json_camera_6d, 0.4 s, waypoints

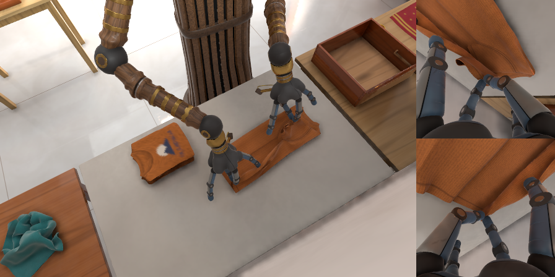R 106 168 1067, 34 73 59, 44 42 -79, 0, tips 0 -16 178, 115 0 177, 0 2 179, -116 0 177. L 349 -91 1111, 34 73 59, -44 -42 79, 0, tips 0 7 179, 123 0 175, 0 -12 181, -116 0 177. Base. Camera 1855, -7 -42 -90
{"right": {"position": [0.106, 0.168, 1.067], "rotation": [0.827, -0.532, 0.179, 0.443, 0.424, -0.790], "gripper": 0.000, "thumb": [0.000, -0.016, 0.178], "index": [0.115, 0.000, 0.177], "middle": [0.000, 0.002, 0.179], "ring": [-0.116, 0.000, 0.177]}, "left": {"position": [0.349, -0.091, 1.111], "rotation": [-0.828, 0.531, -0.178, -0.443, -0.425, 0.790], "gripper": 0.000, "thumb": [0.000, 0.007, 0.179], "index": [0.123, 0.000, 0.175], "middle": [0.000, -0.012, 0.181], "ring": [-0.116, 0.000, 0.177]}, "base": [0.000, 0.000, 0.000]}

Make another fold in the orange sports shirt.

{"right": {"position": [0.105, 0.167, 1.074], "rotation": [0.827, -0.532, 0.183, 0.430, 0.389, -0.815], "gripper": 0.000, "thumb": [0.000, 0.004, 0.164], "index": [0.116, 0.000, 0.177], "middle": [0.000, -0.031, 0.154], "ring": [-0.116, 0.000, 0.177]}, "left": {"position": [0.341, -0.094, 1.141], "rotation": [-0.828, 0.532, -0.180, -0.428, -0.391, 0.815], "gripper": 0.000, "thumb": [0.000, -0.019, 0.162], "index": [0.130, 0.000, 0.170], "middle": [0.000, 0.026, 0.153], "ring": [-0.116, 0.000, 0.176]}, "base": [0.000, 0.000, 0.000]}
